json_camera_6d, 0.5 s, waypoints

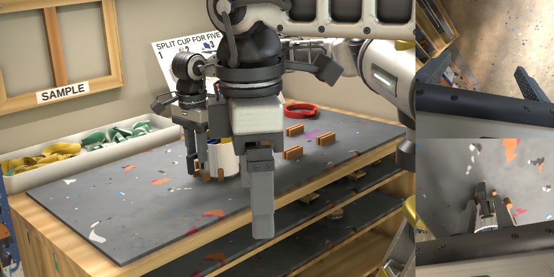R -25 38 1234, 7 94 33, -63 -22 75, 30. L 52 65 577, 7 94 33, 4 33 -94, 110. Base. Camera 1377, -7 -94 -33
{"right": {"position": [-0.025, 0.038, 1.234], "rotation": [-0.775, 0.264, -0.574, -0.628, -0.217, 0.747], "gripper": 0.030}, "left": {"position": [0.052, 0.065, 0.577], "rotation": [0.997, -0.077, 0.010, 0.035, 0.332, -0.943], "gripper": 0.110}, "base": [0.000, 0.000, 0.000]}

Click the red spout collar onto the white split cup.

{"right": {"position": [-0.005, -0.044, 1.246], "rotation": [-0.743, 0.273, -0.612, -0.666, -0.205, 0.717], "gripper": 0.070}, "left": {"position": [0.052, 0.065, 0.577], "rotation": [0.997, -0.077, 0.010, 0.035, 0.332, -0.943], "gripper": 0.110}, "base": [0.000, 0.000, 0.000]}
